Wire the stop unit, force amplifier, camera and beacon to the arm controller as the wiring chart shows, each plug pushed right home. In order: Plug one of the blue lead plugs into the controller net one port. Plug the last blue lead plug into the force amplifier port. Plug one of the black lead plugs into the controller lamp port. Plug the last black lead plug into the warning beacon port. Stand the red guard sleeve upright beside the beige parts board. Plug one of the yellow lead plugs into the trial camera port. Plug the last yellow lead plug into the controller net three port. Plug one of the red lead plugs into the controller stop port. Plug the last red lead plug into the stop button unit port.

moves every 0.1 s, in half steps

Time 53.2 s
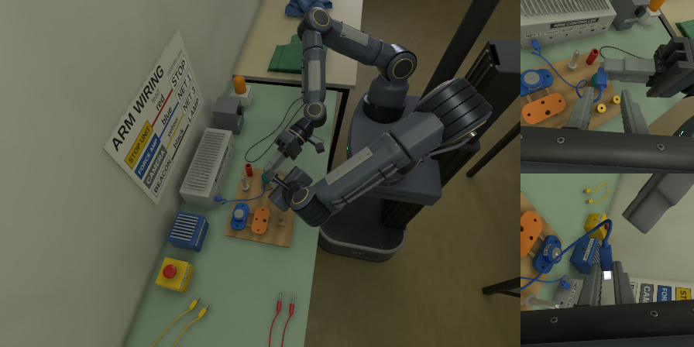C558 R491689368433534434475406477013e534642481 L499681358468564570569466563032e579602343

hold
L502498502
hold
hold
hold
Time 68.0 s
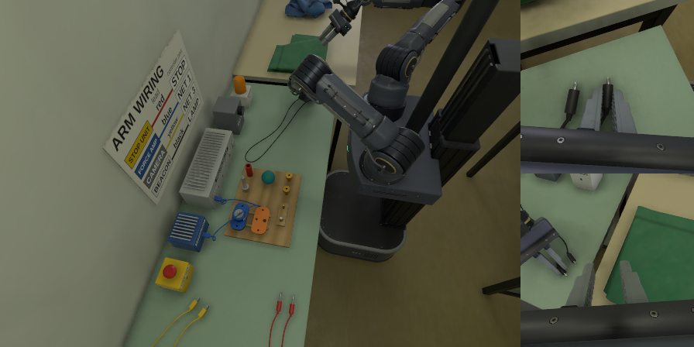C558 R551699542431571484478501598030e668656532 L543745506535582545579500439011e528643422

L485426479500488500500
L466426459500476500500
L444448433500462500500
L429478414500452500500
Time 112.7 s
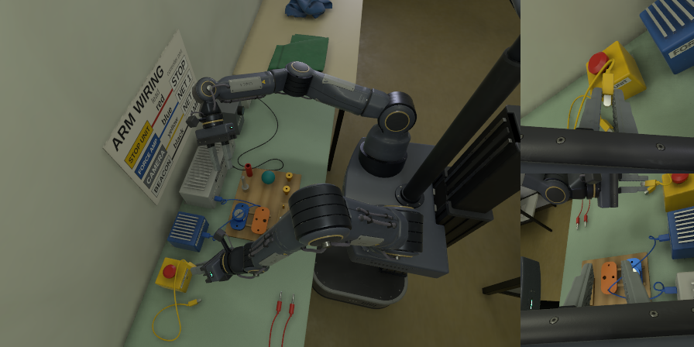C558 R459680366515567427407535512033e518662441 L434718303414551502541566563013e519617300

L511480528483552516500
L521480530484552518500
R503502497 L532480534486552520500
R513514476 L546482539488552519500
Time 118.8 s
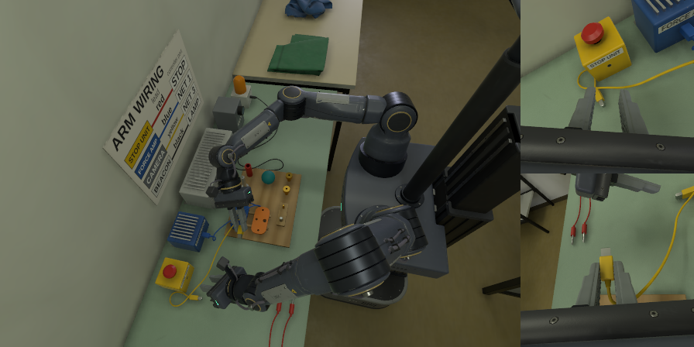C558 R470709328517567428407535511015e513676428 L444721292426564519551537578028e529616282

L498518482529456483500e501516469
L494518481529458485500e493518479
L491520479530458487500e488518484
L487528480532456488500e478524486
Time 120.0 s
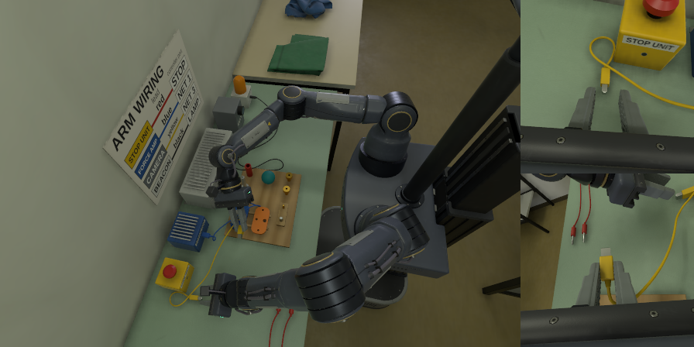C558 R470708328517567428407535511015e513676428 L438736285430571507510500600028e521628274

L479526499e477534491
L473536500e474544485
L475534500e476542487
L478528503e476536495
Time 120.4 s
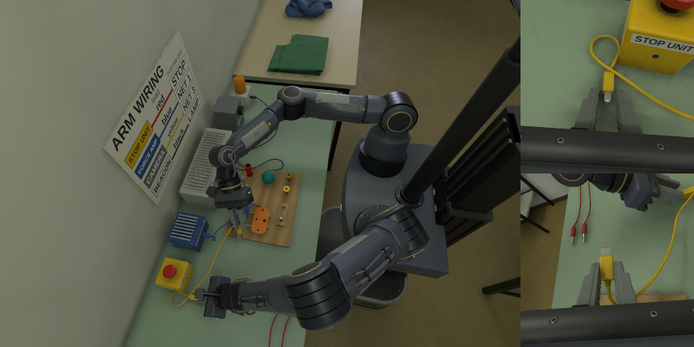C558 R470709328517567428407535511015e513676428 L432744285430571506509500600020e516635272

L480520503e481528498
L488510503e487520499
hold
hold
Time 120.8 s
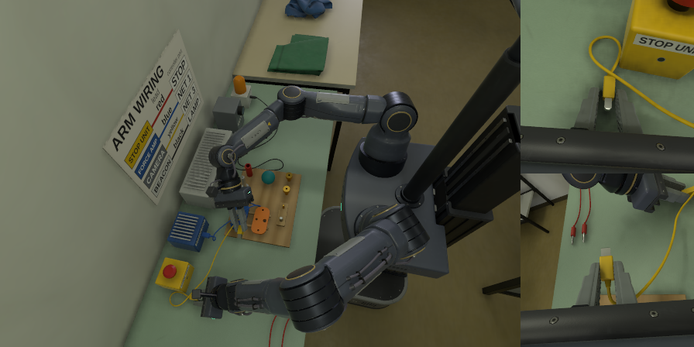C558 R470709328517567428407535511015e513676428 L430746285430571506509500600020e514639272

L502496502500500502480
L502498502
hold
hold
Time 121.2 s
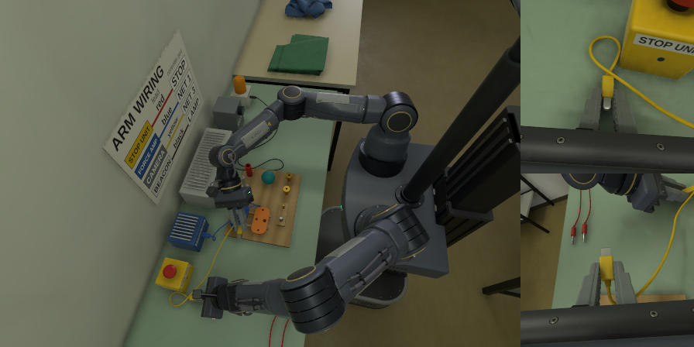C558 R470709328517567428407535511015e513676428 L430746285429570507509500600013e514639271

hold
hold
R506480507501514504500 L513474503492514502500
R511460514501526506500 L524448505483530506500e546478461
R517448521502534508500 L531424503478542509500
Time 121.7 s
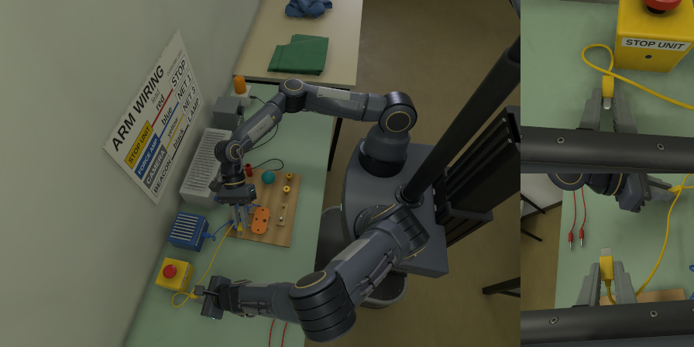C558 R471704330506568427408532522015e514672433 L433740286429569510522508597013e518636268

R519450522502534508500 L534422505478548511500
R518452523502534508500 L533422509478550511500
R516450525501536506500 L536420512476550512500
R520450534501534506500 L539414518478548511500
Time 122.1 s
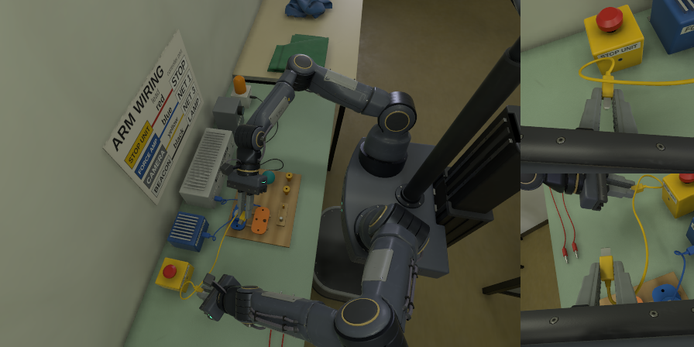C558 R474695334487569429414528543015e520658444 L439725287429567522549524584013e535632256

R523448546501532506500 L545410525480546513500
R526448558503530505500 L553400535483544516500
R527450566505530505500 L560392548486542518500
R531452571505528505500 L562390554490540519500e586504472
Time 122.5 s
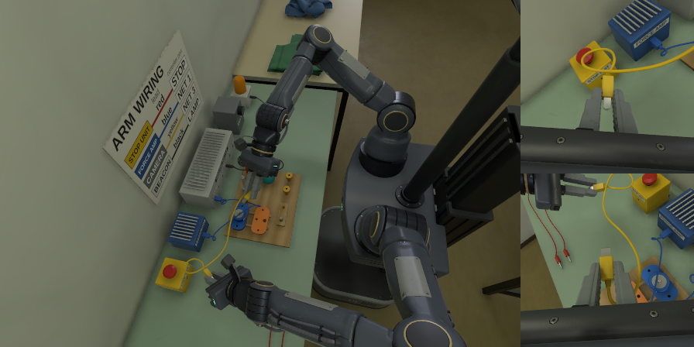C558 R479683347467570437426523564015e532640453 L451703295432563537570542557013e554630249

R531452573503526503500 L560394554491538516500e576514474
R530450575503526503500 L562398554491538516500e570518476
R528450578505528503500 L567398558492538518500e561518482
R529454584505528503500 L567406567492538518500e547520483
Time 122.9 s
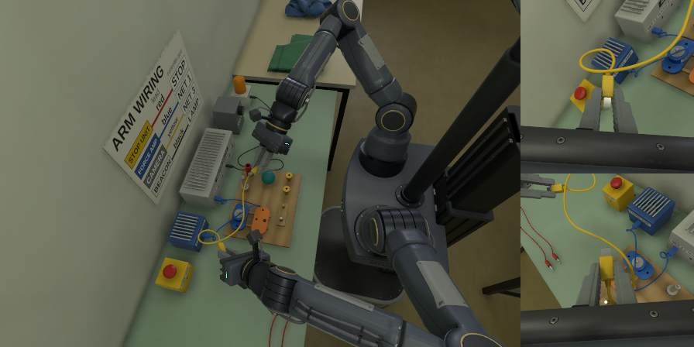C558 R485674362453570446440519577015e550626460 L464682306436558550577554534013e570632245

R530462594505526503500 L565418577494538518500
R531476606505524503500 L560436599496536517500
R530490614505522503500 L556456617498534517500
R525500619502520502500e603494536 L549476624499530515500
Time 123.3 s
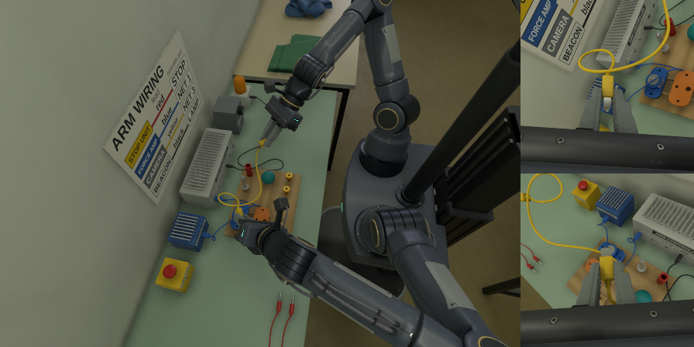C558 R491669384443570457453515587015e572618467 L475671327444553563575565512013e572633244

R522504624504518501500e597508539 L549488624501528514500
R522504624504518501500e591518539 L549494622503524514500
R522504622504518501500e587526538 L548494618503524514500
R522506624504516501500e582534536 L548494620501524512500
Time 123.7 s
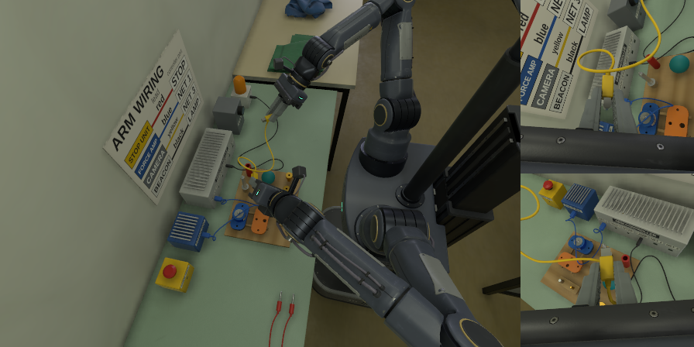C558 R494670406438571466464513592015e592621475 L483670349450548572571571502013e564627249

R521508627504516501500e578542537 L547494625501526512500
R522508622502518502500 L546496621501524512500
R521506616502518502500 L544498613503522512500
R519504602504514501500 L539498600503520512500
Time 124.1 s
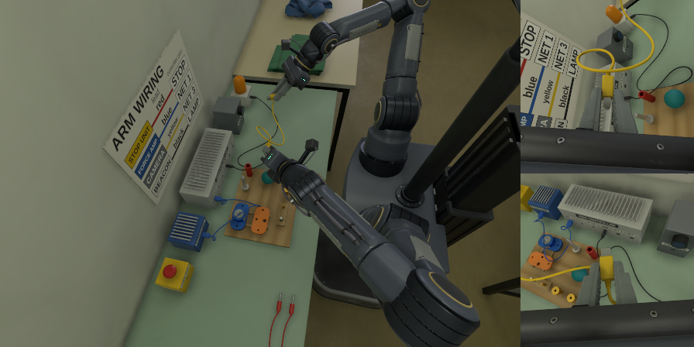C558 R499672434434571476477511597015e607630481 L494669377460543581562577489013e552616263

R517502591504512501500 L535498590500518510500
R515502583502512502500 L531498581500516510500
R515502583502514502500 L531498581502516510500
R517504584502514502500 L531498581502516508500
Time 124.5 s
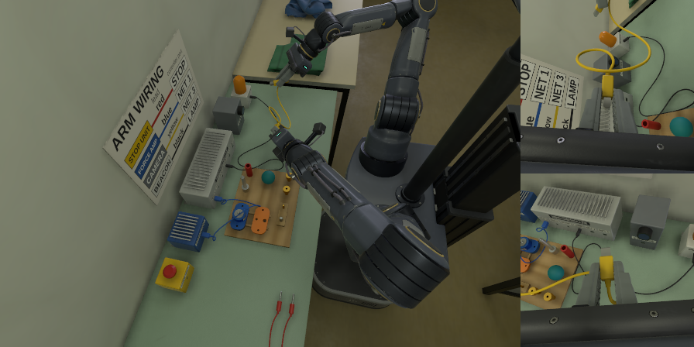C558 R502673452431571483485509599015e616637484 L500669395467540585555582483013e544609278

R513502567502510502500 L526498562499512506500
R510500533 L515500529499506504500
hold
hold
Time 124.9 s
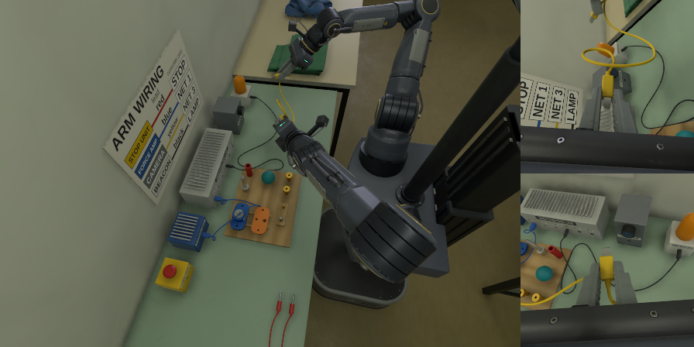C558 R503674459431571486488508599015e619640485 L502669401470540586552583480013e541607285

L502498498
hold
hold
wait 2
R499498496 L501498496
